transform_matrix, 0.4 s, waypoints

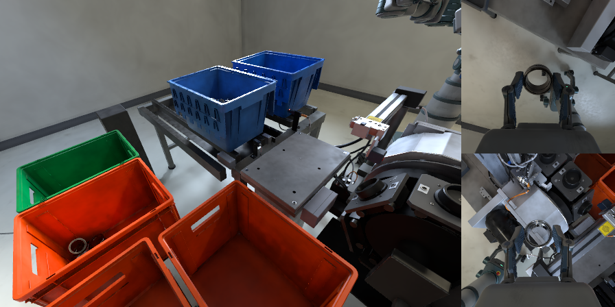R 702 -289 1059, 49 31 -82, 47 -88 -6, 54. L 506 305 975, 21 -1 -98, 1 -100 1, 53. Base. Camera 1381 -604 1212, -68 -37 -63, -43 90 -6
right matrix: 0.736 0.472 0.485 0.702 0.358 -0.880 0.313 -0.289 0.575 -0.057 -0.816 1.059; gripper: 0.054
left matrix: 0.978 0.006 0.207 0.506 0.008 -1.000 -0.008 0.305 0.207 0.009 -0.978 0.975; gripper: 0.053
base: 0.000 0.000 0.000

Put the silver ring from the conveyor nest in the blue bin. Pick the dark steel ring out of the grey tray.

right matrix: 0.734 0.472 0.489 0.699 0.355 -0.880 0.317 -0.294 0.579 -0.059 -0.813 1.060; gripper: 0.044
left matrix: 0.978 0.005 0.210 0.503 0.005 -1.000 0.001 0.299 0.210 0.000 -0.978 0.980; gripper: 0.044
base: -0.030 -0.065 0.006
